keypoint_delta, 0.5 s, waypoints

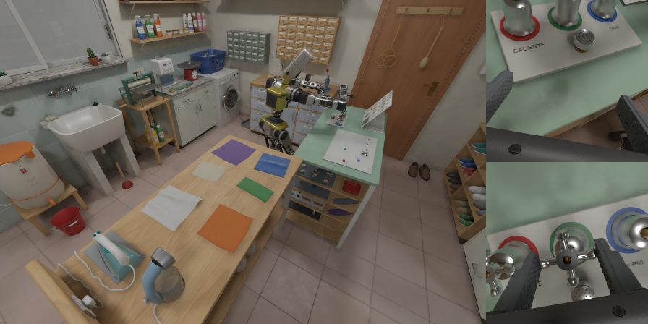R 979 829 1836, 25 95 -16, -54 0 -84, 58. L 871 845 2015, 34 63 -70, -90 0 -43, 110. Base. Camera 1797, 0 63 78, 100 -1 0

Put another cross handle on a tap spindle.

R500502499496500497505500505 L500499500 B500500500
